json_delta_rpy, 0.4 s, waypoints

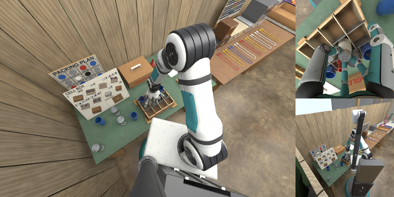R 390 258 132, 0 0 -100, 68 73 0, 28, tips 0 -26 146, 89 -29 145, 12 17 146, -11 15 147, -95 -31 143. Base. Camera 2 204 965, 41 10 -90, 24 -97 0

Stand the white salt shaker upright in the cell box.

{"arm": {"position": {"x": -0.7, "y": -1.0, "z": -8.6}, "grip": 0.08, "thumb": {"thumb_x": 0.0, "thumb_y": 13.6, "thumb_z": -6.5}, "middle": {"middle_x": -6.0, "middle_y": -9.0, "middle_z": -5.2}, "ring": {"ring_x": 6.4, "ring_y": -9.0, "ring_z": -5.3}, "little": {"little_x": -4.5, "little_y": -1.8, "little_z": -3.2}}}
